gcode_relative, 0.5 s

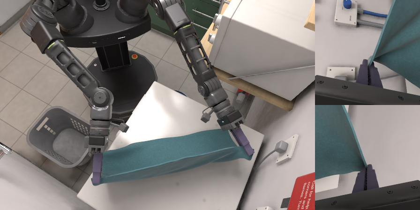R 863 -144 1023, 86 -30 -42, 42 -3 90, 3. L 907 371 1020, 94 25 -25, -26 2 -96, 3. Camera 1028 3 1810, -42 13 -90, 27 96 1

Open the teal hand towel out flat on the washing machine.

T1 G91 G1 X5.7 Y1.6 Z13.3 A0.0 B-1.6 C0.0 S1.4
T2 G91 G1 X4.4 Y2.1 Z13.8 A-0.3 B-2.2 C-0.6 S0.0
